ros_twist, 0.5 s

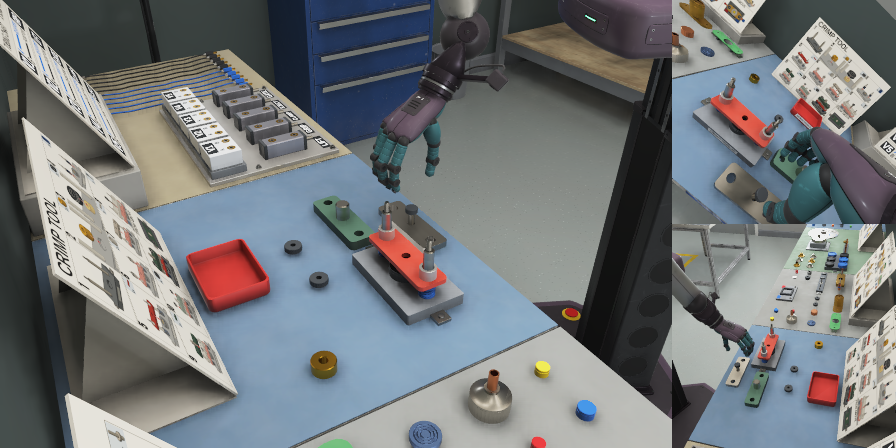R 427 128 897, 0 1 -100, 85 53 0, 63, tips 15 8 125, 21 85 125, 4 85 126, -13 86 122, -28 88 109. Camera 580 995 1401, -2 -83 -56, -100 5 -4

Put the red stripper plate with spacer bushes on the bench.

twist: {linear: {x: 0.038, y: 0.179, z: 0.042}, angular: {x: -0.02, y: -0.01, z: -0.02}}
gripper: {position: 0.063}
thumb: {thumb_x: 0.000, thumb_y: 0.000, thumb_z: 0.000}
index: {index_x: 0.000, index_y: 0.000, index_z: 0.000}
middle: {middle_x: 0.000, middle_y: 0.000, middle_z: 0.000}
ring: {ring_x: 0.000, ring_y: 0.000, ring_z: 0.000}
little: {little_x: 0.000, little_y: 0.000, little_z: 0.000}
